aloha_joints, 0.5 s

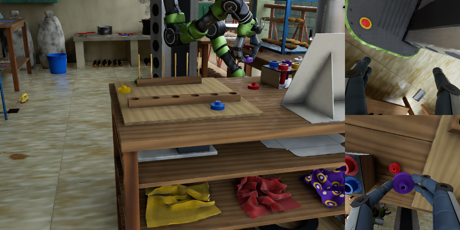R joints -4 13 110 45 -106 119, 524 -106 930, 4 7 -100, -11 -99 -7, 38, tips 0 -27 145, 12 27 146, -12 28 147. L joints 21 -19 60 -1 -105 0, 37 206 525, -38 -14 -91, -86 -31 41, 126, tips 0 75 145, 12 -74 147, -12 -74 146. Torso joints 608. Base. Camera 1486 -1169 1179, -76 55 -33, 58 81 1
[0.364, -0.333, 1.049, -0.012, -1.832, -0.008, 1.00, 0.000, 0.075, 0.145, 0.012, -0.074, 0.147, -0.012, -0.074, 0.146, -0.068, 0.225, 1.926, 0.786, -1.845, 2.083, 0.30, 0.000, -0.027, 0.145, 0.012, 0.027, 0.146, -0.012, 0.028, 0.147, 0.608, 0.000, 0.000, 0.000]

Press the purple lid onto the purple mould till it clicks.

[0.366, -0.334, 1.050, -0.013, -1.831, -0.011, 1.00, 0.000, 0.075, 0.145, 0.012, -0.074, 0.147, -0.012, -0.074, 0.146, -0.379, 0.439, 1.695, 0.793, -1.922, 2.011, 0.18, 0.000, -0.015, 0.141, 0.012, 0.017, 0.144, -0.012, 0.017, 0.144, 0.608, 0.000, 0.000, 0.000]
